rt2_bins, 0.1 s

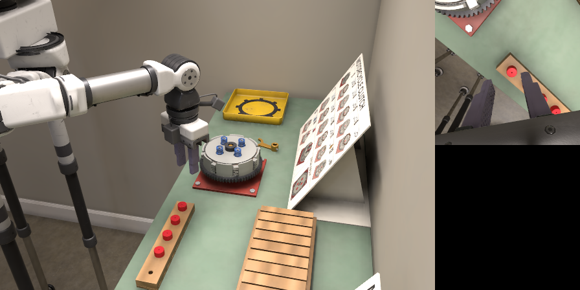R 611 -58 137, 0 0 -100, 84 -54 0, 36. Base. Camera 895 -813 685, -23 82 -53, 97 25 -3

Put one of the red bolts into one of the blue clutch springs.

0 126 122 115 129 128 113 173 128 128 128
